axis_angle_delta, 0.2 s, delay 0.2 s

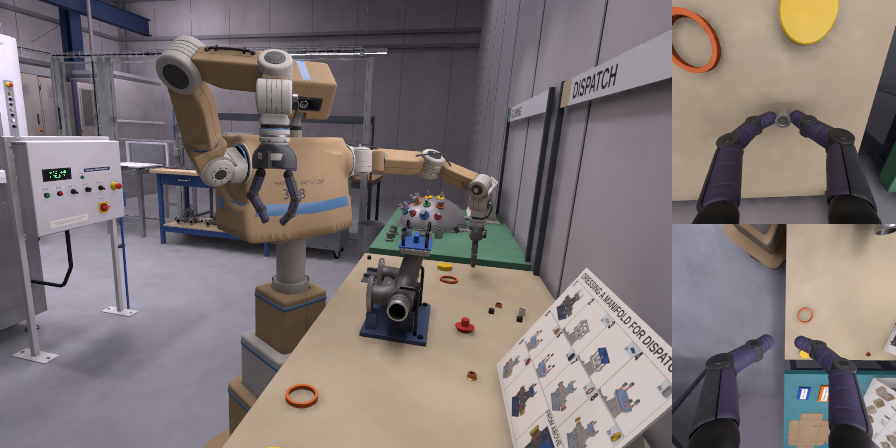R 375 -317 353, 0 0 -100, 86 51 0, 24, tips 0 -20 145, 0 20 146. L 310 658 52, 0 0 -100, -50 87 -1, 14, tips 0 15 146, 0 -16 147. Base. Camera 1052 -774 523, -71 66 -22, 67 74 4

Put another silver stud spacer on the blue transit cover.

right position: 0.1 0.0 0.0; rotation: 1.00 0.06 -0.03 0.1; gripper: 2.4; thumb: 0.0 0.0 0.0; index: 0.0 0.0 0.0
left position: 5.2 -7.4 3.5; rotation: 0.01 0.17 0.99 2.8; gripper: 0.0; thumb: 0.0 -0.5 -0.2; index: 0.0 0.9 -0.3
base: 0.0 0.0 0.0
